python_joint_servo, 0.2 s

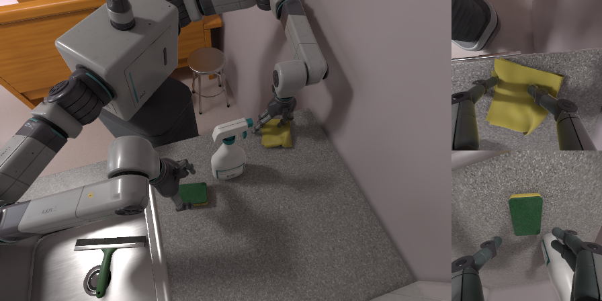R joints 125 85 -95 121 -79 84 94, 474 -298 1002, 25 21 -95, -56 83 4, 81, tips 0 -50 145, 12 49 147, -12 48 147. L joints 121 26 -107 82 -77 84 90, 607 70 931, 5 4 -100, 80 60 7, 63, tips 0 9 145, 12 -55 147, -12 -88 140. Torso joints 163. Camera 663 -423 1602, -23 41 -88, 88 47 -1
right.servo_j([2.187, 1.480, -1.660, 2.117, -1.373, 1.465, 1.643])
right.gripper.move(0.081)
right.move_thumb(0.000, -0.050, 0.145)
right.move_index(0.012, 0.049, 0.147)
right.move_middle(-0.012, 0.048, 0.147)
left.servo_j([2.114, 0.447, -1.861, 1.429, -1.347, 1.463, 1.577])
left.gripper.move(0.063)
left.move_thumb(0.000, 0.009, 0.145)
left.move_index(0.012, -0.055, 0.147)
left.move_middle(-0.012, -0.088, 0.140)
torso.move(0.163)

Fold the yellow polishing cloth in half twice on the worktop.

right.move_middle(-0.012, 0.049, 0.147)
left.servo_j([2.118, 0.469, -1.864, 1.463, -1.354, 1.461, 1.589])
left.move_index(0.012, -0.054, 0.147)
left.move_middle(-0.012, -0.087, 0.140)
